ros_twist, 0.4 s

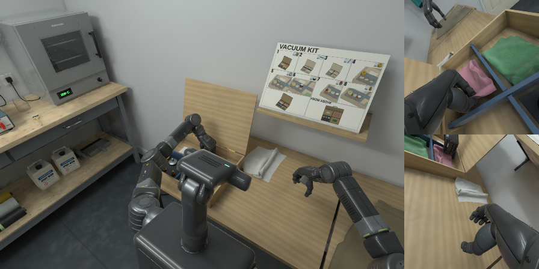R 570 -157 128, 0 0 -100, 64 77 0, 58, tips 15 10 124, 21 83 125, 4 83 125, -13 84 121, -28 86 109. L 579 345 51, 0 6 -100, 0 100 6, 0, tips 13 -35 125, 17 -49 125, 4 -50 125, -13 -47 121, -28 -49 109. Base. Camera -154 -212 903, 63 50 -60, 59 -81 -6

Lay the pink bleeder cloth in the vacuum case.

right_twist: {linear: {x: 0.000, y: 0.000, z: 0.000}, angular: {x: 0.00, y: 0.00, z: 0.00}}
right_gripper: {position: 0.058}
right_thumb: {thumb_x: 0.000, thumb_y: 0.000, thumb_z: 0.000}
right_index: {index_x: 0.000, index_y: 0.000, index_z: 0.000}
right_middle: {middle_x: 0.000, middle_y: 0.000, middle_z: 0.000}
right_ring: {ring_x: 0.000, ring_y: 0.000, ring_z: 0.000}
right_little: {little_x: 0.000, little_y: 0.000, little_z: 0.000}
left_twist: {linear: {x: 0.001, y: -0.002, z: -0.025}, angular: {x: 0.07, y: 0.00, z: 0.00}}
left_gripper: {position: 0.000}
left_thumb: {thumb_x: 0.000, thumb_y: 0.000, thumb_z: 0.000}
left_index: {index_x: 0.000, index_y: 0.000, index_z: 0.000}
left_middle: {middle_x: 0.000, middle_y: 0.000, middle_z: 0.000}
left_ring: {ring_x: 0.000, ring_y: 0.000, ring_z: 0.000}
left_little: {little_x: 0.000, little_y: 0.000, little_z: 0.000}
cmd_vel: {linear: {x: 0.000, y: 0.000}, angular: {z: 0.000}}
